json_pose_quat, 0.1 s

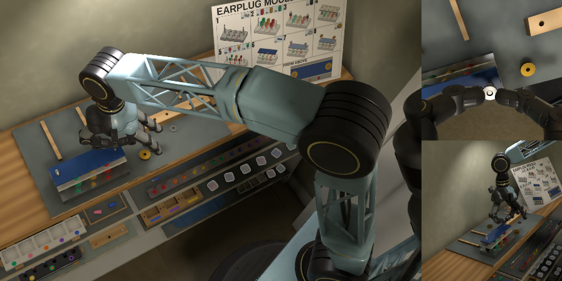R 642 175 108, 0 0 -100, -59 -80 0, 12, tips 0 -21 158, 30 110 169, 0 14 160, -30 101 174. Camera 187 508 1108, 25 -44 -86, -74 -66 12
{"arm": {"position": [0.642, 0.175, 0.108], "rotation": [0.001, -0.950, 0.313, 0.000], "gripper": 0.012, "thumb": [0.000, -0.021, 0.158], "index": [0.030, 0.110, 0.169], "middle": [0.000, 0.014, 0.160], "ring": [-0.030, 0.101, 0.174]}}

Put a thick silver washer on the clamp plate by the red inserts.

{"arm": {"position": [0.642, 0.175, 0.106], "gripper": 0.000, "thumb": [0.000, -0.017, 0.156], "index": [0.030, 0.112, 0.167], "middle": [0.000, 0.009, 0.157]}}
